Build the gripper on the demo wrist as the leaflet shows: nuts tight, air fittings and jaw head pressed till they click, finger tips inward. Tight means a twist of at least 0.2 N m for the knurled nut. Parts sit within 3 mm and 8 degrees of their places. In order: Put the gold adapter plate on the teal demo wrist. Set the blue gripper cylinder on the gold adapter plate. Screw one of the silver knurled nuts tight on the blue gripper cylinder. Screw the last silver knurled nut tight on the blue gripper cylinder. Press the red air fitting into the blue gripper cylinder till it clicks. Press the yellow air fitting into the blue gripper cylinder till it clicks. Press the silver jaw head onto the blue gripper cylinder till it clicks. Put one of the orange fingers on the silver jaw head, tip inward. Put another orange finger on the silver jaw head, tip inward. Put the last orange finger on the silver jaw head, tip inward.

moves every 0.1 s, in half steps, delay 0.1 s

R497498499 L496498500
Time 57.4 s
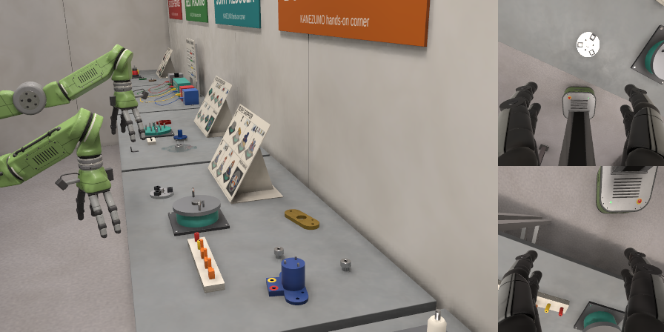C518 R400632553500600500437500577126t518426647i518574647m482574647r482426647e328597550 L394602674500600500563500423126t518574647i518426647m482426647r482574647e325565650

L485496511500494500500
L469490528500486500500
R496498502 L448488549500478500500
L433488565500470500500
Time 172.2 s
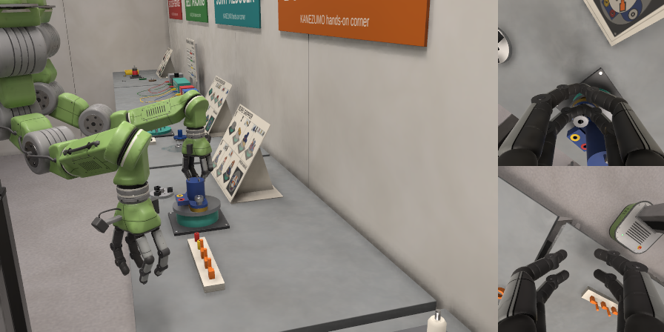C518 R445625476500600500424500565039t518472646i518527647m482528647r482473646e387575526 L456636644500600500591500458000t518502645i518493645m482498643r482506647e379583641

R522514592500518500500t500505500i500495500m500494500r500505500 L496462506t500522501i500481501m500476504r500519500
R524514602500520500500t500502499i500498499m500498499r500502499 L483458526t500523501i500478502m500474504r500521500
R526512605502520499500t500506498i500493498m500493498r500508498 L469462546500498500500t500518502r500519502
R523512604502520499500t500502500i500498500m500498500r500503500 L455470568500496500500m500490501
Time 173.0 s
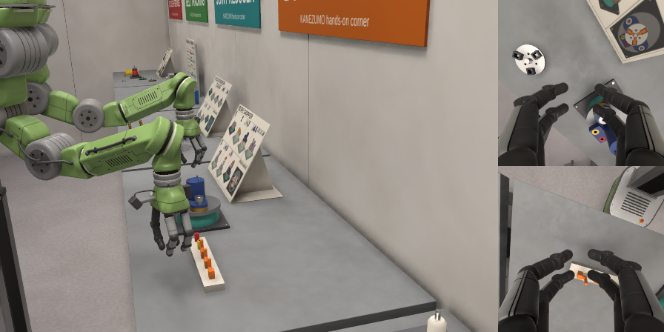C518 R455631515500600499444500583019t518482645i518517645m482516645r482483645e383583538 L445624662501600500592499460039t518528647i518473646m482472646r482528647e371580645

R509518607502520499500t500497502i500506502m500506502r500495502 L446492586501496502500
R502518607502520499500 L447490588
R500516606502520499500i500505502 L444488587501496502500
R500514602502520499500 L446488581
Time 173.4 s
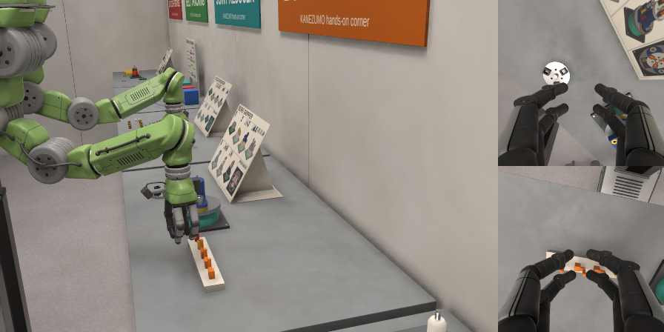C518 R457634537500600499456501590020t518482646i518517646m482517646r482483646e381586542 L434622680501600500593499462039t518528647i518473646m482472646r482528647e365579649

R501512599502520499500 L451492570501496502500
R497512601502520499500 L466504549
R494514603502518499500 L478516528
R492520595502518499500e509506518 L488514512
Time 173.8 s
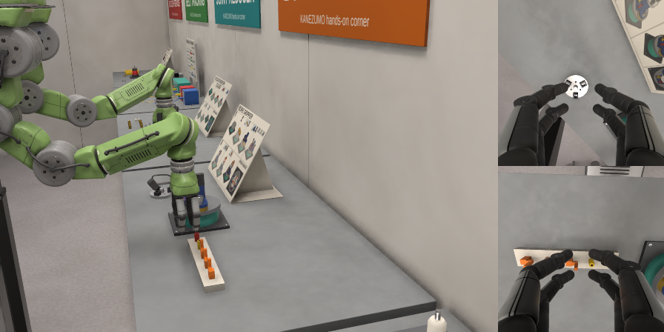C518 R456637559500600499470501595023t518481647i518520647m482519646r482481646e382589546 L424621694500600500594499465039t518528647i518473646m482472646r482528647e362577652

R493526579502516499500
R496534548504512498500
R498540519504508500500
R498526501
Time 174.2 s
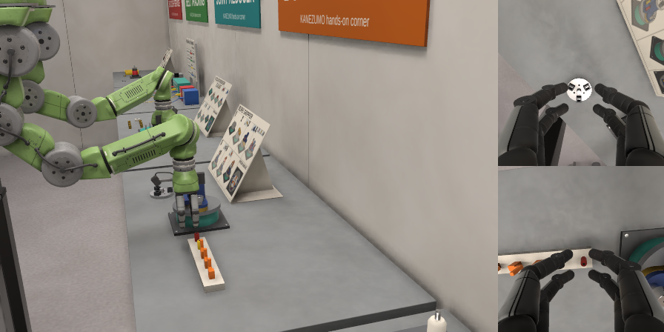C518 R455643575500600499481501598023t518481647i518520647m482519646r482481646e383591549 L423623696500600500594500465039t518528647i518473646m482472646r482528647e361578652

R498510496502502499500 L499498498
hold
hold
hold
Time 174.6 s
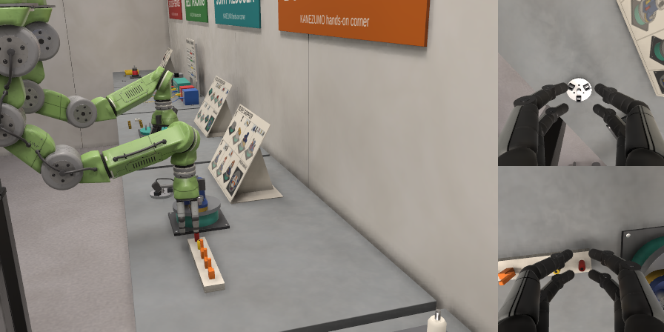C518 R455647575500600500483500599023t518481647i518520647m482519646r482481646e383593549 L423623696500600500594500465039t518528647i518473646m482472646r482528647e361578653

hold
R499498498 L499498498
R501498497 L500498496
hold
hold
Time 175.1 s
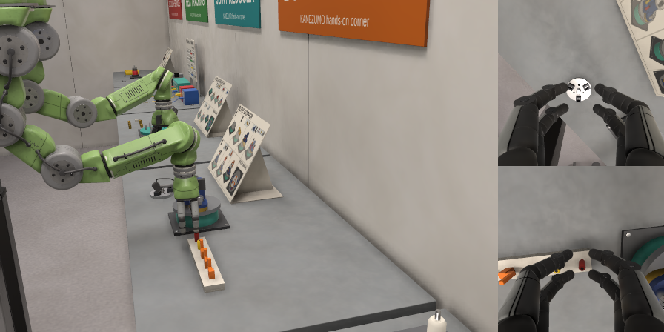C518 R455646575500600500483500599023t518481647i518520647m482519646r482481646e383593549 L423623696500600500594500465039t518528647i518473646m482472646r482528647e362578653

hold
R501516502
R502532504
R502536504
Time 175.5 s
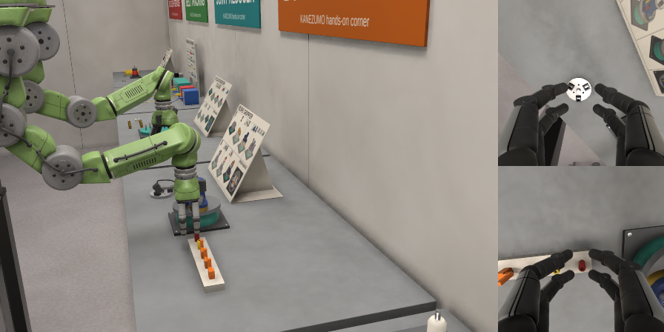C518 R455649576500600500483500599023t518481647i518520647m482519646r482481646e383593549 L423623696500600500594500465039t518528647i518473646m482472646r482528647e362578652

R500530500
R499518498
hold
hold
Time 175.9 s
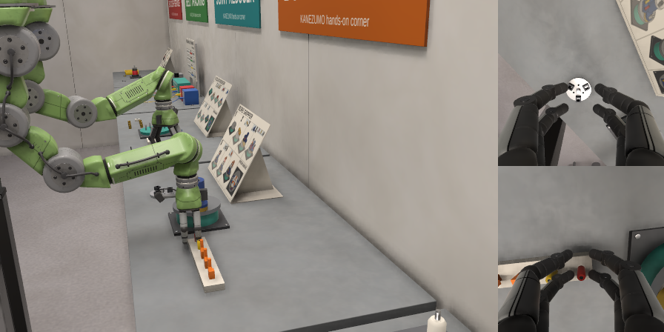C518 R456654576500600500483500599023t518481647i518520647m482519646r482481646e384595549 L423623696500600500594500465039t518528647i518473646m482472646r482528647e361578652

hold
Rt500505500i500495500m500496500r500504500
R499498498500498500500
Rt500505500i500495500r500504500
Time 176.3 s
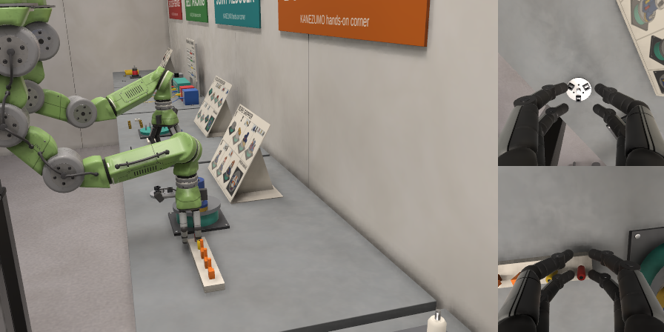C518 R456654576500600500483500599018t519483647i518518647m482518646r482482646e384595549 L423623696500600500594500465039t518528647i518473646m482472646r482528647e361578652

Rt500505500i500494500m500496500r500504500
R497498499t500504500m500496500r500504500
Rm500496500r500504500
Rt500501499i500497498m500498499r500502499
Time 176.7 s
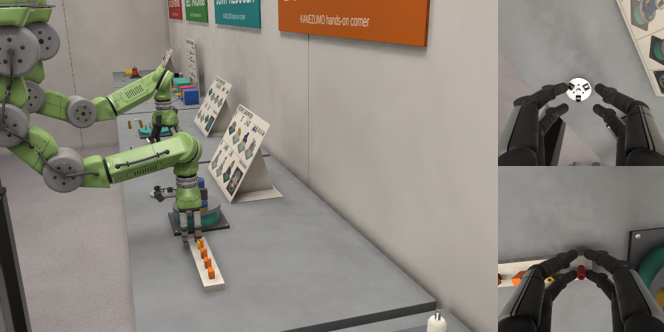C518 R456654576500600500482500598006t519489647i518512647m482514647r482486647e384595549 L423623696500600500594500465039t518528647i518473646m482472646r482528647e362578652

Rt500505498i500492497m500493497r500508497
Rt500508496i500487494m500487494r500513494
R499498498t500510495i500485493m500483492r500517492
R499490498t500508496r500517492
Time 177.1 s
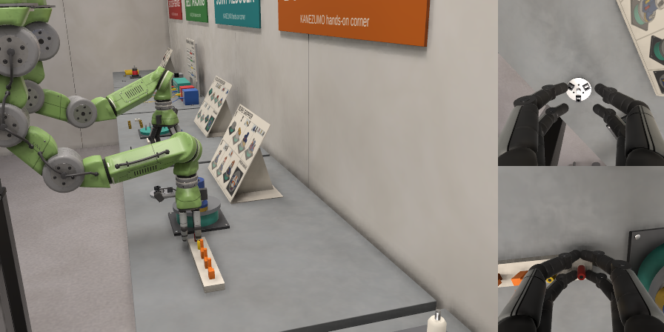C518 R456654576500600500482500598000t519493645i518505644m482513646r482488646e384595549 L423623696500600500594500465039t518528647i518473646m482472646r482528647e361578652

R499480498m500484493
R496466497t500508496i500488494m500483493r500517492
R495452498500498500500m500483492
R493430512500488500500
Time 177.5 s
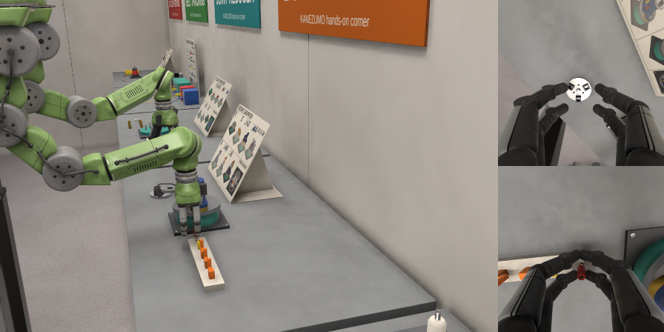C518 R456649575500600500482500598000t519493644i518505644m482512645r482488646e384594549 L423623696500600500594500465039t518528647i518473646m482472646r482528647e361578652

R488418530500480500500
R476424556500474500500
R464442577500472500500
R458460593501470502500
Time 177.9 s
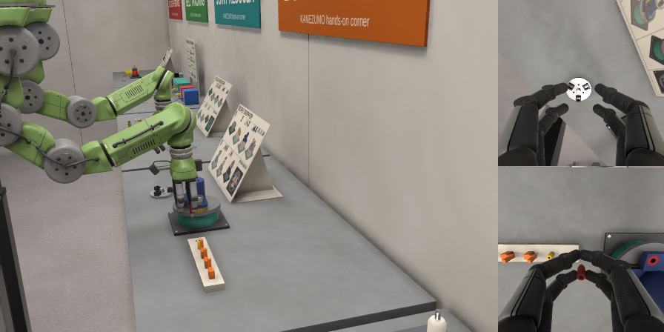C518 R452634583501600501468500595000t519493644i518505644m482512645r482488646e384589551 L423623696500600500594500465039t518528647i518473646m482472646r482528647e362578652

R455472601501470502500
R457480600501472502500
R463490589501476502500
R476512560501482502500
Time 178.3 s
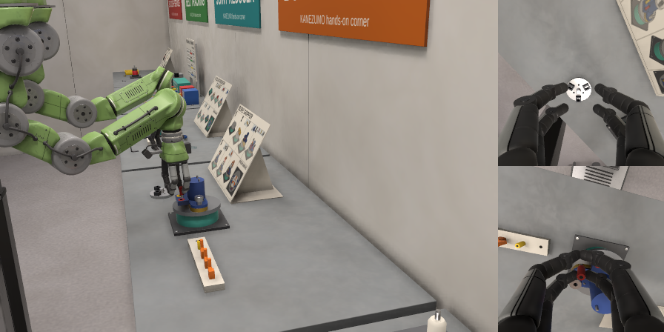C518 R443628604500600500449500586000t519493644i518505644m482512645r482488646e385586556 L423623696500600500594500465039t518528647i518473646m482472646r482528647e362578652

R488530530502486499500
R495526509
hold
hold
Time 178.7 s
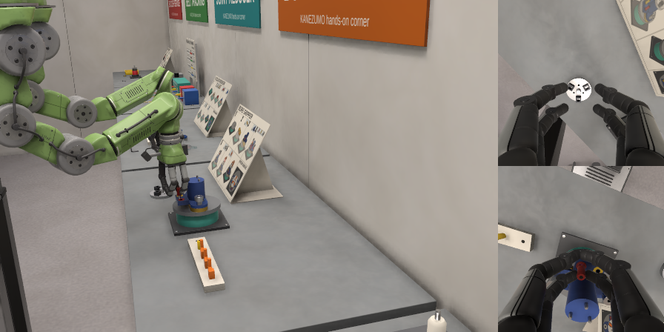C518 R441633610501600500442500582000t519493644i518505644m482512645r482488646e385588560 L423623696500600500594500465039t518528647i518473646m482472646r482528647e362578652

hold
hold
hold
R501498502
R504496503
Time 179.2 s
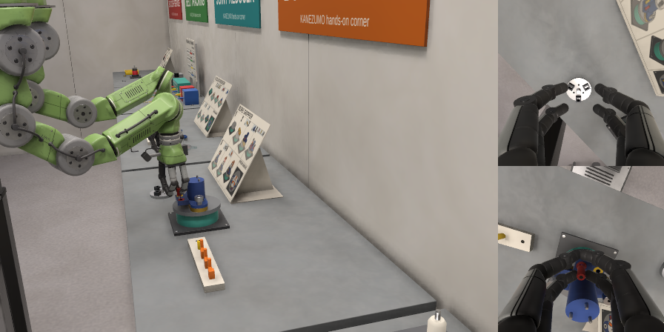C518 R441633610501600501443500582000t519493644i518505644m482512645r482488646e385588559 L423623696500600500594500465039t518528647i518473646m482472646r482528647e361578652

R503496501497500499500
hold
hold
hold
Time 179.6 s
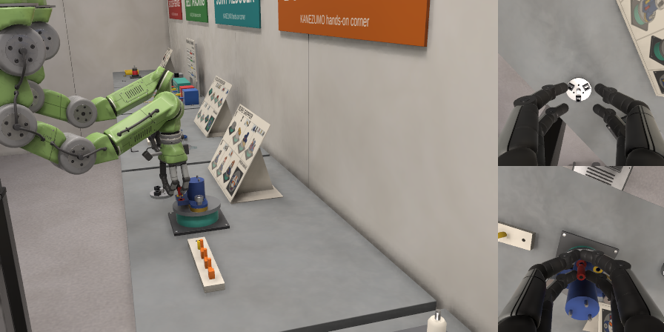C518 R442632611501600499443501582000t519493644i518505644m482512645r482488646e386587560 L423623696500600500594500465039t518528647i518473646m482472646r482528647e361578652

R499508498502498499500
R499518498
hold
hold
R497500499
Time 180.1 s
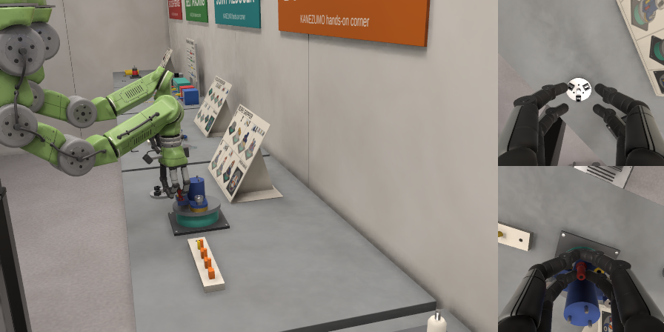C518 R442635611501600500442501581000t519493644i518505644m482512645r482488646e386588560 L423623696500600500594500465039t518528647i518473646m482472646r482528647e361578652

hold
hold
R498502496
R499504498
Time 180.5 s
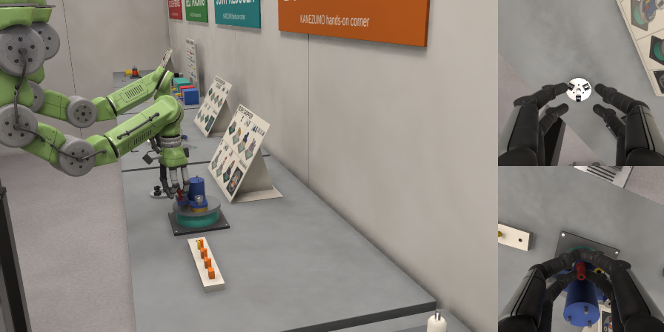C518 R442635611501600500442501581000t519493644i518505644m482512645r482488646e385588560 L423623696500600500594500465039t518528647i518473646m482472646r482528647e361578652

R499506498
R499506498
R498504496
R498504496
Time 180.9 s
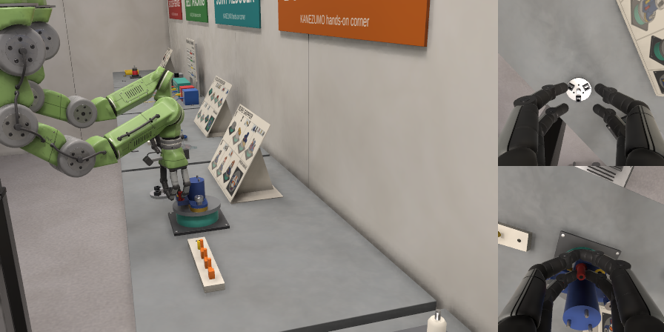C518 R442636611501600500442501581000t519493644i518505644m482512645r482488646e385589560 L423623696500600500594500465039t518528647i518473646m482472646r482528647e361578652

hold
hold
R496498497
R496494497
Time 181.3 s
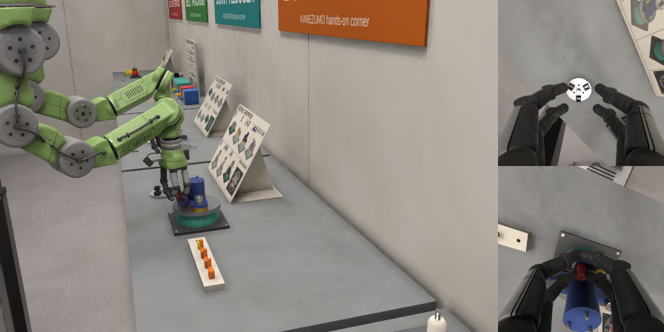C518 R442637611501600500442500581000t519493644i518505644m482512645r482488645e385589560 L423623696500600500594500465039t518528647i518473646m482472646r482528647e361578652

R496492497
hold
R496492497
hold
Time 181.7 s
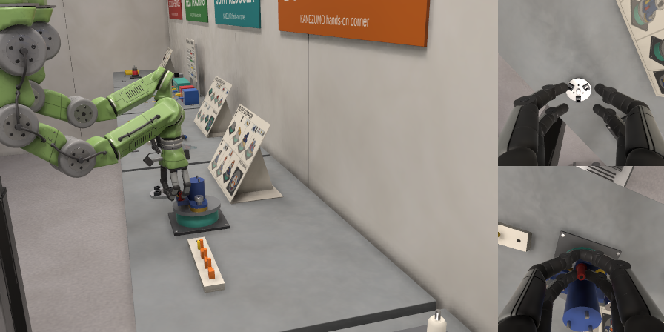C518 R442636611501600500442501581000t519493644i518505644m482512645r482488646e385589560 L423623696500600500594500465039t518528647i518473646m482472646r482528647e361578652

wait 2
Rt500503498i500494497m500488495r500512495
Rt500494501i500506501m500499499r500501499
Rt500488502i500514503m500506501r500493501
Rt500489502i500514503m500507501r500492501
Rm500507501r500492501
Rm500504500r500497500
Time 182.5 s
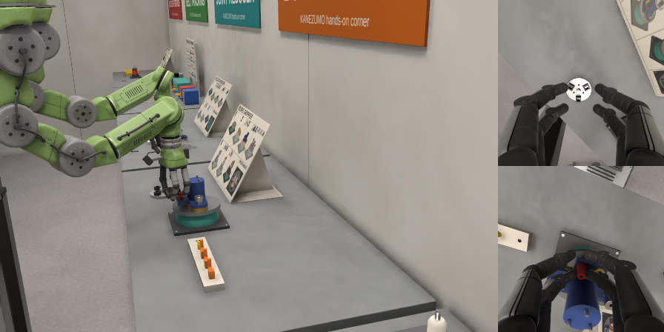C518 R442636611501600500442501581015t518483646i518515646m482516646r482483646e385589560 L423623696500600500594500465039t518528647i518473646m482472646r482528647e361578652

Ri500502500m500501500
R502496499
R499478498
R500456496499502498500
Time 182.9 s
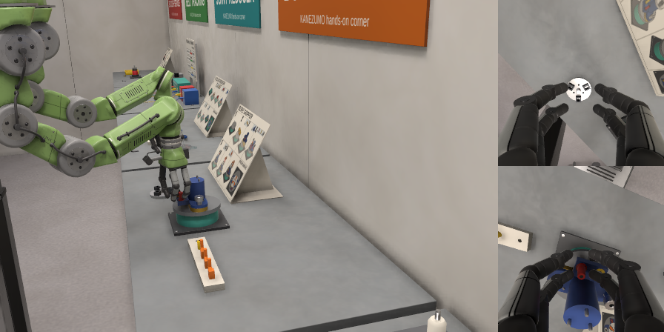C518 R442635611501600500442500581022t518481647i518519647m482520646r482480647e386589560 L423623696500600500594500465039t518528647i518473646m482472646r482528647e362578652

R502438490500510500500
R507432483500518500500
R517456461500528500500
R522490439500534500500
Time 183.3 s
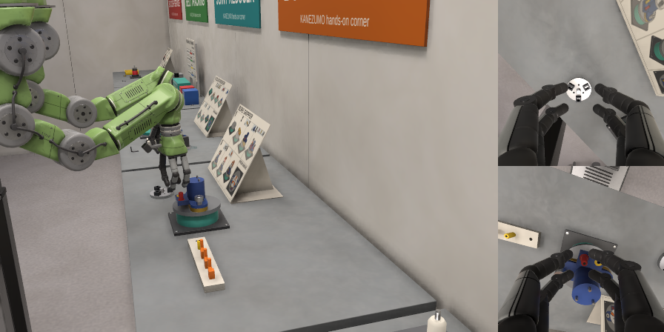C518 R443624609502600500447501585022t518481647i518519647m482520646r482480647e387584560 L423623696500600500594500465039t518528647i518473646m482472646r482528647e361578652

R525514426501538502500
R526522424499538503500
R525526422498538501500
R522528421500538500500
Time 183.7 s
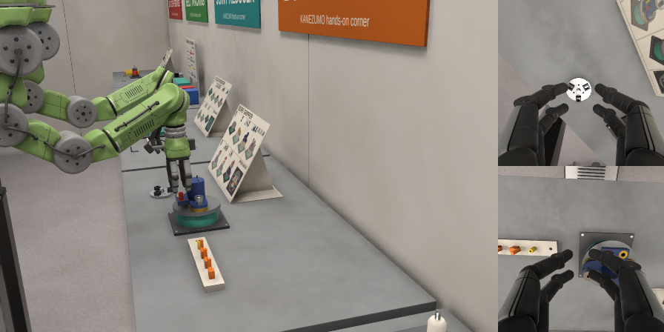C518 R448625596501600500471500596022t518481646i518519647m482520646r482480647e386586556 L423623696500600500594500465039t518528647i518473646m482472646r482528647e362578652

R521528423500540500500
R522530425497540499500
R523528427497538499500
R524528429500538500500
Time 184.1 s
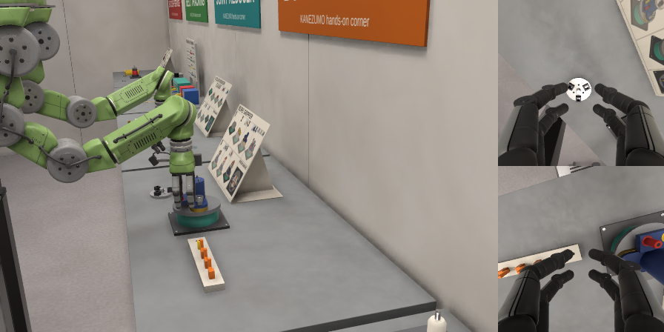C518 R453631580500600500499500600022t518481646i518519647m482520646r482480647e385590551 L423623696500600500594500465039t518528647i518473646m482472646r482528647e361578652

R519540438500538500500 Le499488498
R515552448500536500500
R510554469499528498500
R504546485499520498500
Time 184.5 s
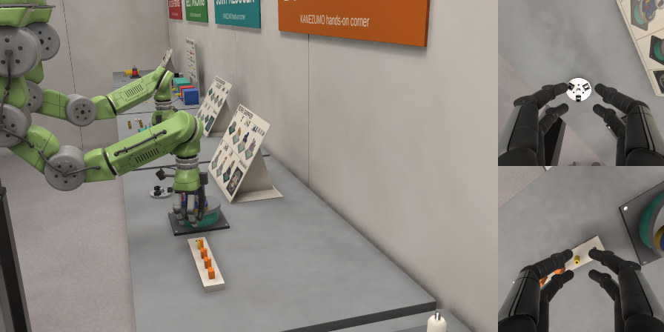C518 R458640567499600500526500597022t518481646i518519647m482520646r482480647e386594548 L423623696500600500594500465039t518528647i518473646m482472646r482528647e361577652

R500528496
hold
hold
hold
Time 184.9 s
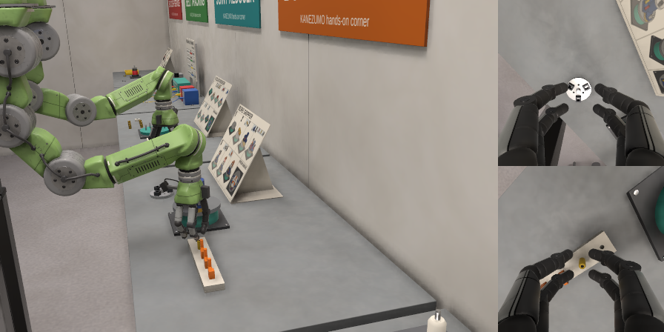C518 R459646565500600500534500594022t518481646i518519647m482520646r482480647e386596548 L423623696500600500594500465039t518528647i518473646m482472646r482528647e361577652

R495514503
R494528505
R495532504
R497526504
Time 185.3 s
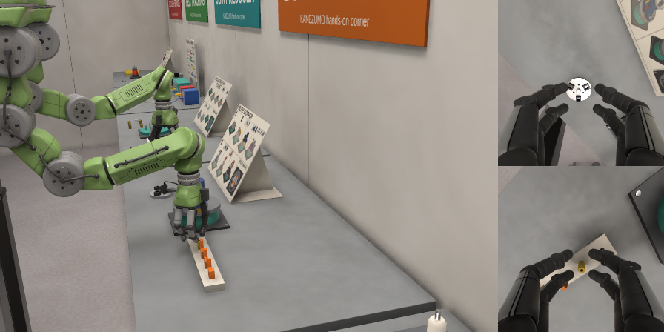C518 R459649566500600500534500594022t518481646i518519647m482520646r482480647e385597548 L423623696500600500594500465039t518528647i518473646m482472646r482528647e361577652

R498516501
hold
hold
hold
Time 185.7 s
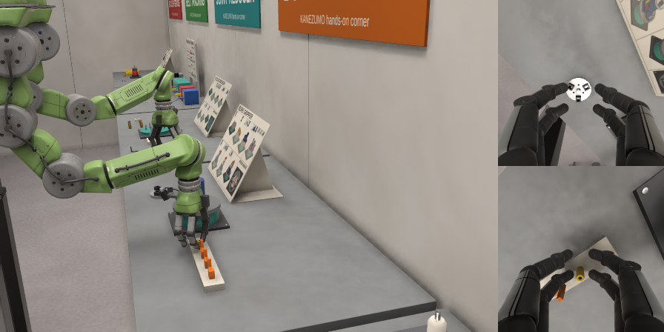C518 R458653567500600500534500594022t518481647i518519647m482520646r482480647e384598548 L423623696500600500594500465039t518528647i518473646m482472646r482528647e361577652

R500500496
R502500495502502499500
R500500496
hold
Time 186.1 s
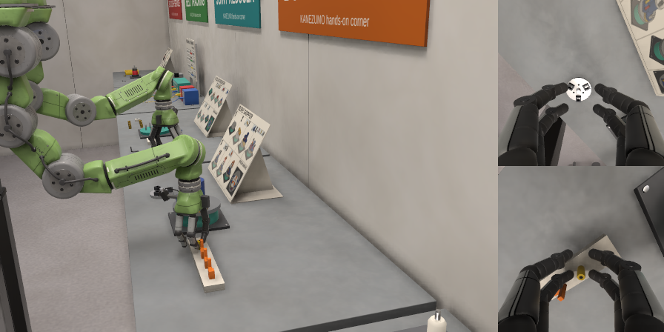C518 R459653566500600501535499594022t518481646i518519647m482520646r482480647e384598547 L423623696500600500594500465039t518528647i518473646m482472646r482528647e361577652

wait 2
Rt500505500i500495500m500495500r500505500
hold
Rt500505500i500495500m500495500r500505500
Rt500505500i500495500m500495500r500505500
